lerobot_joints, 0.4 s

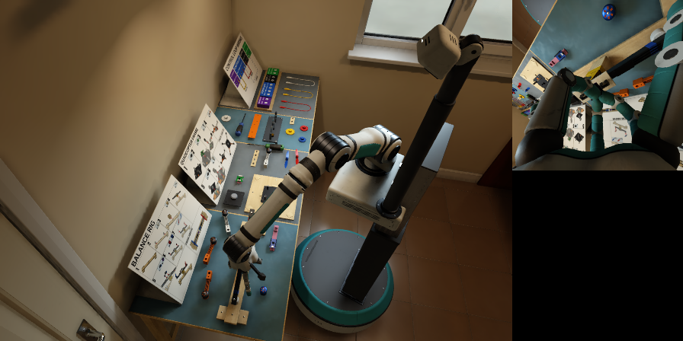R joints -70 57 66 -12 73 55, 315 561 181, 9 -31 -95, 94 33 -2, 1, tips 0 -7 128, 112 -36 130, 6 7 130, -6 7 130, -106 -35 135. Torso joints 780. Base. Camera -18 1058 1378, 33 -56 -76, -86 -52 1
{"j1.pos": -70.0, "j2.pos": 56.6, "j3.pos": 66.5, "j4.pos": -11.6, "j5.pos": 72.6, "j6.pos": 55.3, "grip.pos": 1, "thumb_x.pos": 0.0, "thumb_y.pos": -7.5, "thumb_z.pos": 127.6, "index_x.pos": 111.7, "index_y.pos": -36.1, "index_z.pos": 129.7, "middle_x.pos": 5.8, "middle_y.pos": 7.0, "middle_z.pos": 129.8, "ring_x.pos": -5.6, "ring_y.pos": 7.1, "ring_z.pos": 129.8, "little_x.pos": -105.9, "little_y.pos": -34.5, "little_z.pos": 135.0, "t1.pos": 780.0, "forward.pos": 0.0, "left.pos": 0.0, "turn_left.pos": 0.0}

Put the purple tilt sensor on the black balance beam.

{"j1.pos": -68.2, "j2.pos": 61.6, "j3.pos": 61.1, "j4.pos": -12.5, "j5.pos": 72.7, "j6.pos": 53.1, "grip.pos": 0, "thumb_x.pos": 0.0, "thumb_y.pos": 1.1, "thumb_z.pos": 120.7, "index_x.pos": 111.6, "index_y.pos": -36.0, "index_z.pos": 129.8, "middle_x.pos": -2.0, "middle_y.pos": -1.9, "middle_z.pos": 119.9, "ring_x.pos": 2.2, "ring_y.pos": -2.1, "ring_z.pos": 119.7, "little_x.pos": -105.9, "little_y.pos": -34.4, "little_z.pos": 135.1, "t1.pos": 780.0, "forward.pos": 0.0, "left.pos": 0.0, "turn_left.pos": 0.0}
